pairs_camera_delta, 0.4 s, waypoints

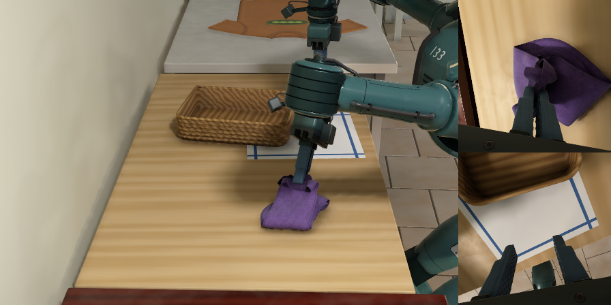R 214 -195 1749, 2 90 44, 27 -43 86, 46. L 139 50 1448, -23 97 -8, 38 17 91, 5. Base. Camera 758, -2 -90 -44

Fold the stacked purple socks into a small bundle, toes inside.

R: position x=+0 y=+0 z=+0 | L: position x=+9 y=+9 z=+22 rotation rx=-2.8 ry=+1.6 rz=+2.0 grip=-5 | base forward=+0 left=+0 turn_left=+0.0
